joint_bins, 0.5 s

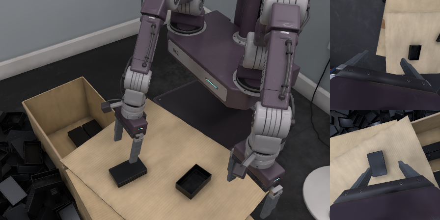R joints -37 54 83 -15 34 49, 475 80 373, 22 -1 -97, 0 -100 1, 92. L joints 46 28 99 0 53 -46, 331 462 494, 0 -1 -100, 0 -100 1, 110. Torso joints 180. Camera 764 760 1257, -39 -60 -70, -84 54 0

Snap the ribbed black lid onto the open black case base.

118 145 106 123 131 142 213 128 127 128 128 128 128 255 128
